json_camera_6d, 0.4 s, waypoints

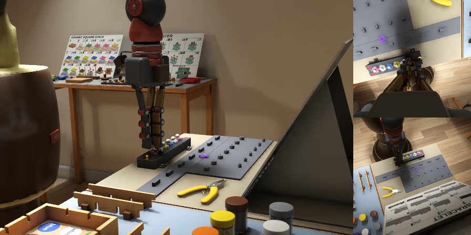R -58 47 902, 2 98 21, -60 18 -78, 8. Camera 287, -2 -98 -21
{"arm": {"position": [-0.058, 0.047, 0.902], "rotation": [0.800, 0.111, -0.590, -0.600, 0.176, -0.780], "gripper": 0.008}}

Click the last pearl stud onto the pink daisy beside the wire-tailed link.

{"arm": {"position": [-0.058, 0.050, 0.903], "rotation": [0.799, 0.111, -0.590, -0.601, 0.175, -0.780], "gripper": 0.000}}
